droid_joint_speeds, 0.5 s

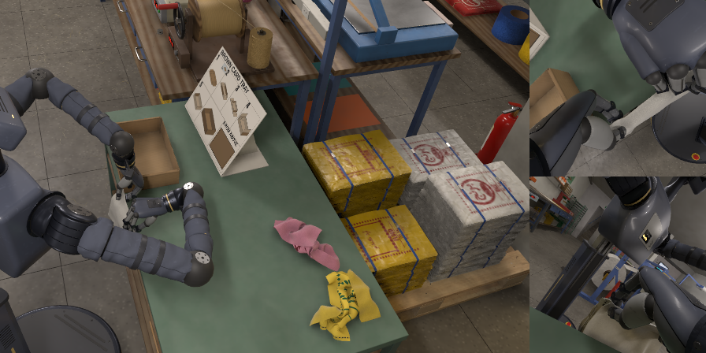R joints 48 58 -65 103 139 -98 -100, 294 -196 918, -47 37 -80, -63 50 60, 0, tips 15 33 125, 24 48 125, 8 49 126, -10 43 56, -22 41 51. L joints 99 1 -106 95 95 -72 54, 380 -86 918, -44 35 -83, -65 52 56, 0, tips 16 -40 123, 23 -55 125, 7 -55 125, -11 -43 56, -22 -42 51. Torso joints 678. Base. Camera -463 -956 2270, 64 29 -72, 51 -85 11

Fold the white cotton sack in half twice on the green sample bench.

[0.04, -0.13, -0.01, -0.49, -0.06, -0.29, -0.22, 1.00, 0.000, 0.000, 0.000, 0.000, 0.000, 0.000, 0.000, 0.000, 0.000, 0.000, 0.000, 0.000, 0.000, 0.000, 0.000, -0.31, -0.20, 0.16, -0.56, -0.17, -0.19, -0.30, 1.00, 0.000, 0.000, 0.000, 0.000, 0.000, 0.000, 0.000, 0.000, 0.000, 0.000, 0.000, 0.000, 0.000, 0.000, 0.000, 0.003, 0.000, 0.000, 0.000]
